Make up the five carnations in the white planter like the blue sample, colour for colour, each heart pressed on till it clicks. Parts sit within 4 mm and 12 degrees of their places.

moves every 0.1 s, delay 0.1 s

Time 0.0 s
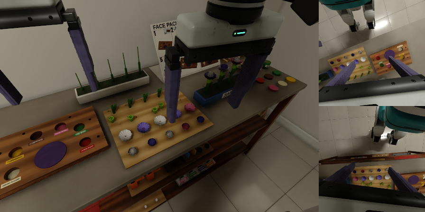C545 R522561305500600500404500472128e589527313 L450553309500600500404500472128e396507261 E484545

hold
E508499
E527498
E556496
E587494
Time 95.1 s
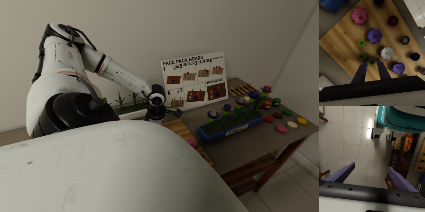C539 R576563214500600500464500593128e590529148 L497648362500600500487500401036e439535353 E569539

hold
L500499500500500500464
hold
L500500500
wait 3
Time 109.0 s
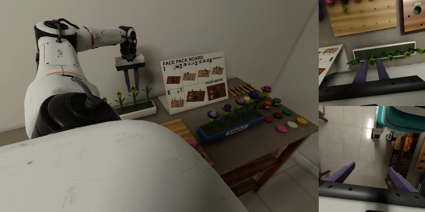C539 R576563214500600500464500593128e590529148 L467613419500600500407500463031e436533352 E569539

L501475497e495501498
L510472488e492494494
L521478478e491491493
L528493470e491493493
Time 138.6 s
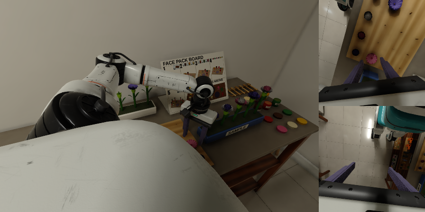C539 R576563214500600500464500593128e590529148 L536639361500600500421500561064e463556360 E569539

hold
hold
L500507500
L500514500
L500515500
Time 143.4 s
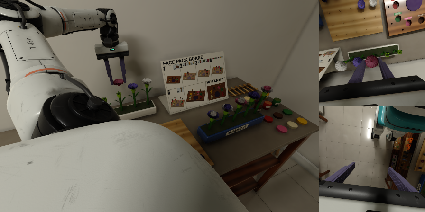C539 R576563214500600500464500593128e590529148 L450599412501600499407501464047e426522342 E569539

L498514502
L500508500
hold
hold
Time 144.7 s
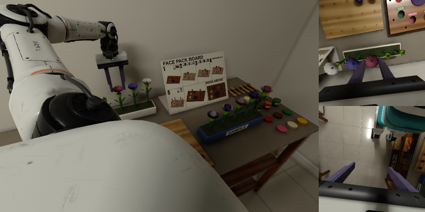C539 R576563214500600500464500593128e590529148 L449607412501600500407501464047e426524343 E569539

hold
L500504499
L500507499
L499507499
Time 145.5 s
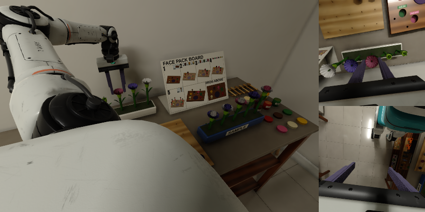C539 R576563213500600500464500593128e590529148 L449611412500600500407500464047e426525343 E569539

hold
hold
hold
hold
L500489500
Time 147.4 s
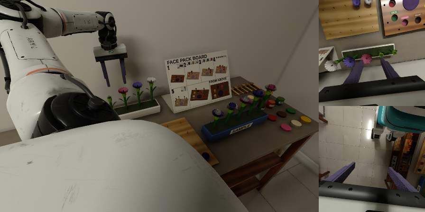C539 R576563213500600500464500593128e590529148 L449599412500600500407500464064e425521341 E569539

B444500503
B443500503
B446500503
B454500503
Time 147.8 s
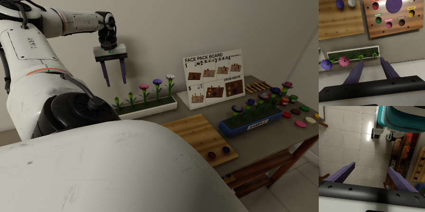C539 R576563214500600500464500593128e590529148 L449599412501600500407500464064e426522342 E569539

B466500502
B480500501
hold
hold
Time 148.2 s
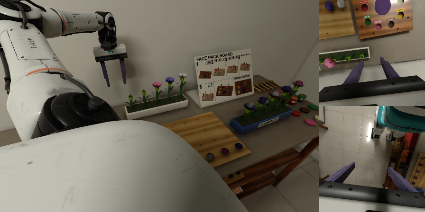C539 R576563214500600500464500593128e590529148 L450599412501600500407501464064e426522342 E569539

hold
hold
hold
hold
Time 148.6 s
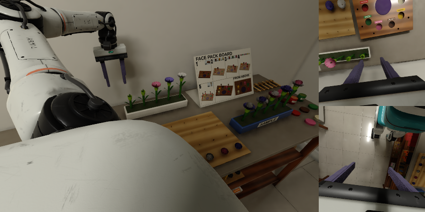C539 R576563214500600500464500593128e590529148 L449599412501600500407500464064e425522342 E569539

hold
L509505491
L519510481
L527513473
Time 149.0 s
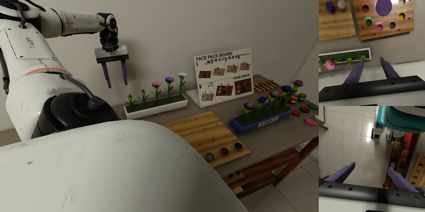C539 R576563213500600500464500593128e590529148 L454601408500600500407500464064e424520340 E569539

L532516467
L533517465
L533517465
L534517466
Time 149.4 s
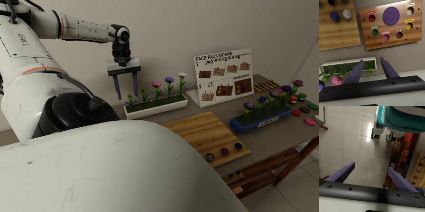C539 R576563214500600500464500593128e590529148 L468609393500600500407500464064e423517338 E569539

L535517465e503502504
L534517465e504505506
L534517465
L535517464
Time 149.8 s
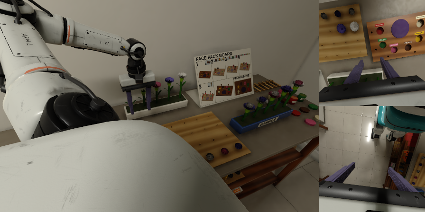C539 R576563214500600500464500593128e590529148 L483616377500600500407500464064e425519340 E569539

L536518464
L535519465
L534520466
L534519466
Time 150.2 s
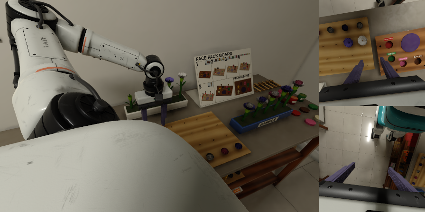C539 R576563214500600500464500593128e590529148 L499625361500600500407500464064e433524348 E569539

L533519467
L527522473
L519525481
L510522490
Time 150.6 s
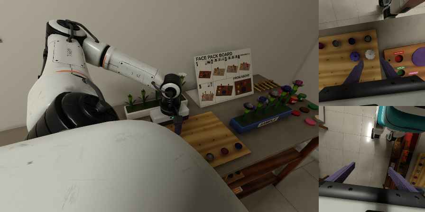C539 R576563214500600500464500593128e590529148 L511635349500600500407500464064e443535355 E569539

L503517497
L500509500
hold
hold
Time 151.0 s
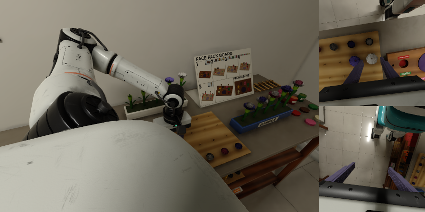C539 R576563214500600500464500593128e590529148 L512639349500600500407500464064e445538356 E569539

L500507500
L500515500
L500516500
L501514500
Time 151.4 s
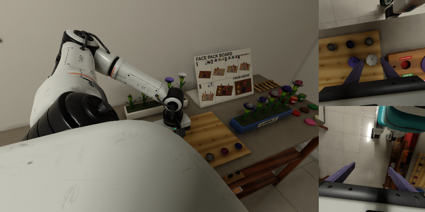C539 R576563213500600500464500593128e590529148 L512644349500600500407500464064e446540357 E569539

L501511500
L500508499
L500505500
hold
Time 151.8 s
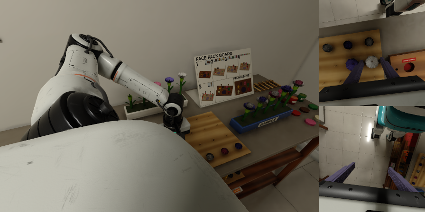C539 R576563214500600500464500593128e590529148 L512648349500600500407500464064e448542357 E569539

hold
L500499500500500500460
L500499500500500500460
L500500500500500500460
L500500500500500500460
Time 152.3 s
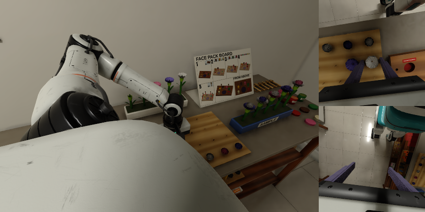C539 R576563214500600500464500593128e590529148 L512648349500600500407500464050e448542357 E569539

L500501500500500500490
L500501500500500500490
L500501500500500500490
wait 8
L500491500
L499481502
L496476509
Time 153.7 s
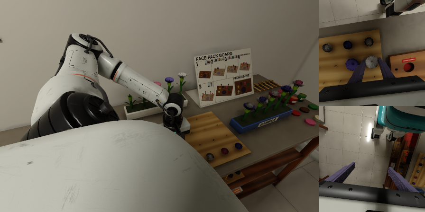C539 R576563213500600500464500593128e590529148 L512645349500600500407500464049e446540357 E569539

L491475518
L486475530
L482477538e483483490
L481477541e484488490
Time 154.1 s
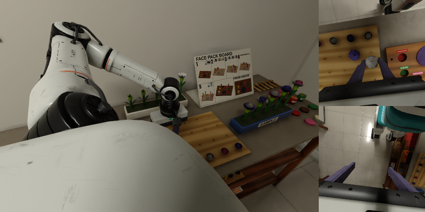C539 R576563214500600500464500593128e590529148 L507634359501600500407500464049e439531353 E569539

L481477542
L482476543
L483476543
L483477542501501500500
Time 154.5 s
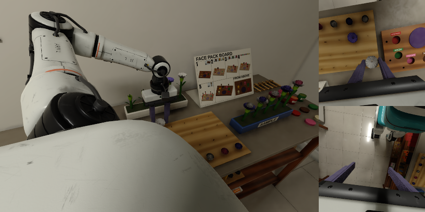C539 R576563214500600500464500593128e590529148 L499623378501600499407501464049e435527350 E569539

L482478542
L482477541
L482477541
L482477541
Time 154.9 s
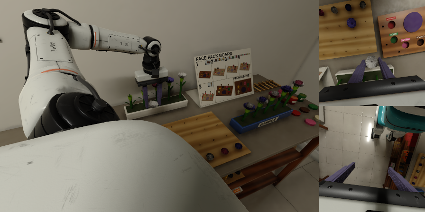C539 R576563214500600500464500593128e590529148 L492614394501600500406501465049e434527349 E569539

L482477541
L483477541
L483480540
L486493531
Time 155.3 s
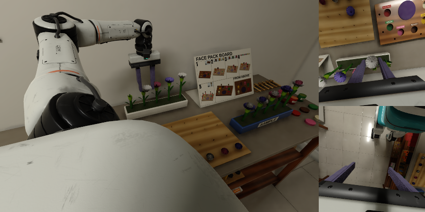C539 R576563214500600500464500593128e590529148 L484604412501600499406501465049e439531353 E569539

L492507520501500501500
L496513511
L498513504
L499508500
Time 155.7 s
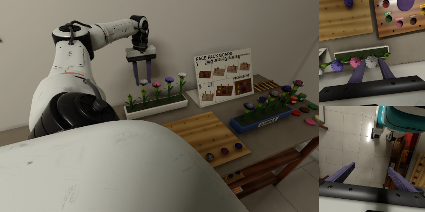C539 R576563213500600500464500593128e590529148 L480605422501600499406501465049e444536356 E569539

hold
hold
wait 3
L501500500
L501500501
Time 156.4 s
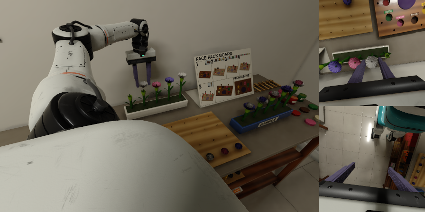C539 R576563214500600500464500593128e590529148 L480607422501600500406501465049e444536356 E569539

L501500501
hold
hold
L499503500
L497506501
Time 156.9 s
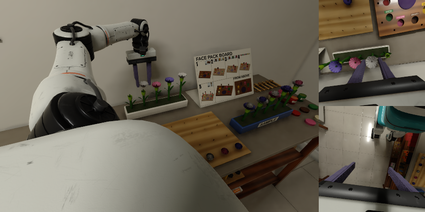C539 R576563214500600500464500593128e590529148 L480607422501600500406501465049e444536356 E569539

L498508501
L499508501
L499508501
L499507501
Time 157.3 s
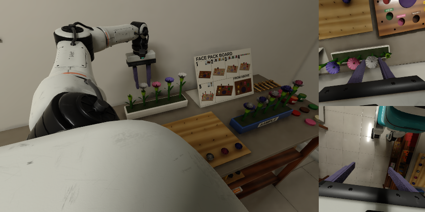C539 R576563214500600500464500593128e590529148 L479610423501600500406501465049e445537356 E569539

L500504500
L500502500
hold
hold
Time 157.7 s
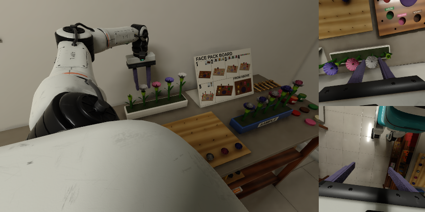C539 R576563214500600500464500593128e590529148 L479612423501600500406501465049e445537356 E569539

L500503500
L500506500
L500508500
L500507500500500500514
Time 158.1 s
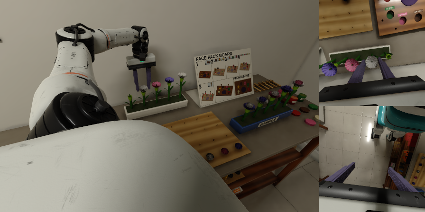C539 R576563214500600500464500593128e590529148 L479614423501600500406501465049e445537356 E569539

L501504501500500500511
hold
hold
hold
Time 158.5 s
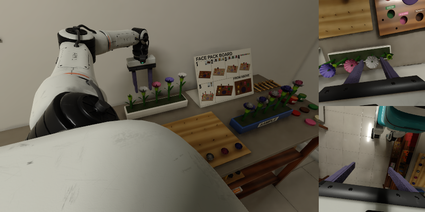C539 R576563213500600500464500593128e590529148 L479615423501600500406500465060e446538356 E569539

hold
hold
hold
L499486499
L501473496
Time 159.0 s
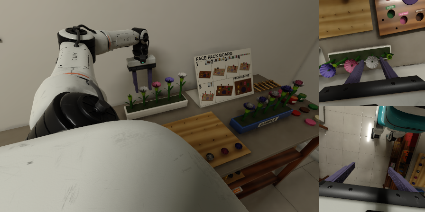C539 R576563213500600500464500593128e590529148 L479613423501600500406501465060e445537356 E569539

L510473484
L521481471500500500504e486489493
L528495462
L530509458
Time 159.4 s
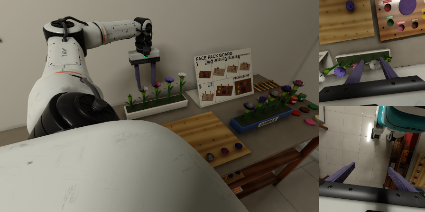C539 R576563213500600500464500593128e590529148 L487604412500600501406501465062e439532353 E569539

L530518457
L531522459
L530522460
L530521460
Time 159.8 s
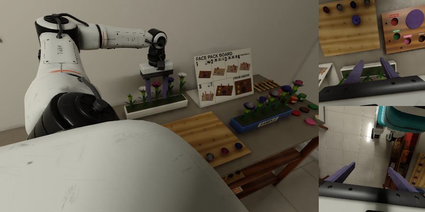C539 R576563214500600500464500593128e590529148 L501613393500600501406500465064e439530353 E569539

L530520459499500500500
L530520458
L530519458
L530519459
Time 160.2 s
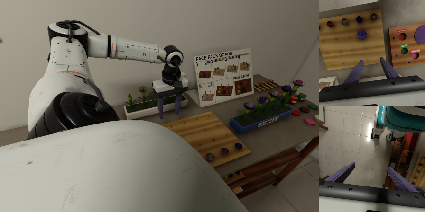C539 R576563214500600500464500593128e590529148 L514622375500600500406500465064e444536356 E569539

L530519459
L529520460
L524524468
L517527477
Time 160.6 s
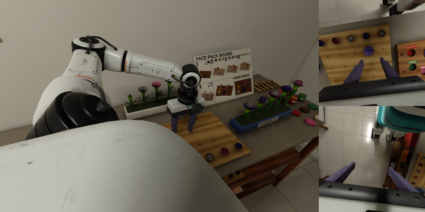C539 R576563214500600500464500593128e590529148 L526631358500600500406500465064e453547359 E569539

L509524488
L503518497
L500510501
hold
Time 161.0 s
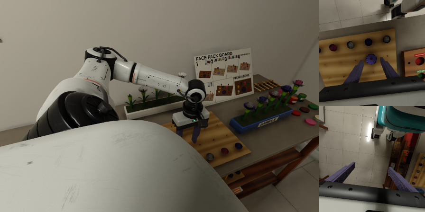C539 R576563214500600500464500593128e590529148 L529640355500600500406500465064e457551359 E569539

hold
hold
L502507501
L504514502
L503515502
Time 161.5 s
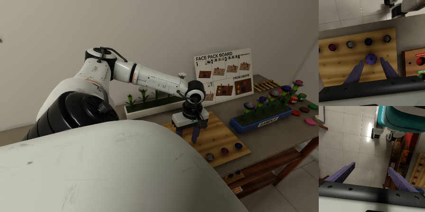C539 R576563214500600500464500593128e590529148 L529642355500600500406500465064e458553359 E569539

L500513501
L499511500
L499508500
L500504500
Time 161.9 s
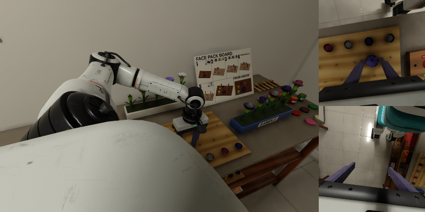C539 R576563214500600500464500593128e590529148 L529647356500600500406500465064e459555359 E569539

hold
L500500500
L500500500500500500460
L500500500500500500460
L500500500500500500460
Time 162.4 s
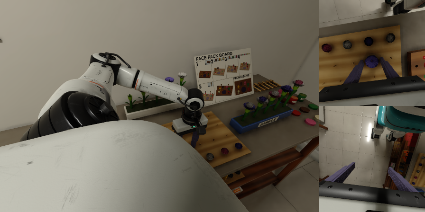C539 R576563214500600500464500593128e590529148 L529648356500600500406500465062e459555359 E569539

L500500500500500500460
L500500500500500500490
L500500500500500500490
L500500500500500500490
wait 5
L501491500
L500481502
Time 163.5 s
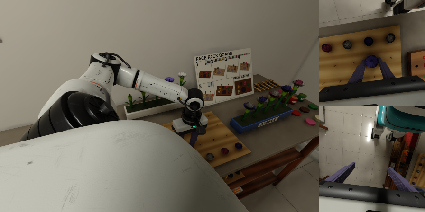C539 R576563214500600500464500593128e590529148 L529648356500600500406500465049e459554359 E569539

L493475508
L484474514
L476475522
L469477528
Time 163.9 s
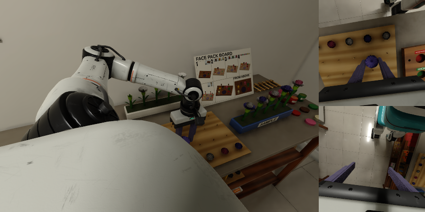C539 R576563214500600500464500593128e590529148 L525636360500600500406500465049e451545358 E569539

L466477530
L465476529e476471489
L464477530e476475487
L464478531e479479487
